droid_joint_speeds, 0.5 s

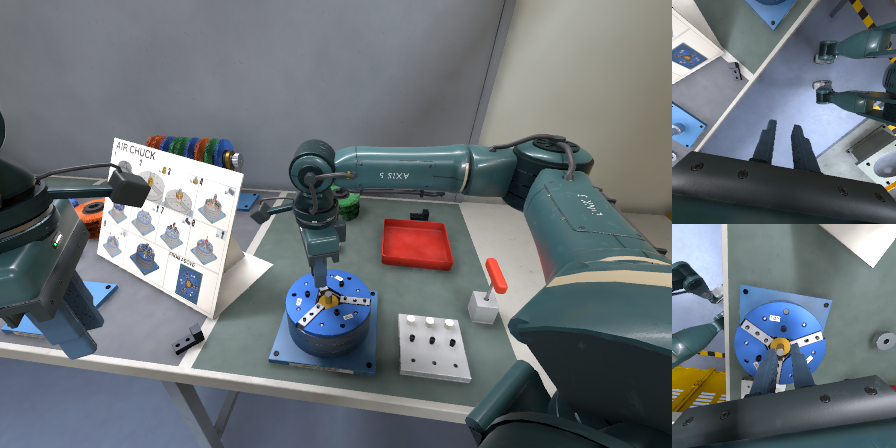R joints 89 59 -89 109 -91 90 -18, 437 -270 132, 0 0 -100, 92 -39 0, 19. L joints 123 19 -106 101 -60 81 -31, 399 31 259, 0 0 -100, -96 27 0, 22. Torso joints 421. Base. Head -37 34. Camera 100 -53 517, 66 -50 -57, -60 -80 0

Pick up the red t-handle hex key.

[-0.01, 0.67, 0.08, 0.30, 0.04, 0.05, 0.86, 0.82, 0.00, 0.00, 0.00, 0.00, 0.00, 0.00, 0.00, 0.80, 0.000, 0.000, 0.000, 0.000, 0.00, 0.00]
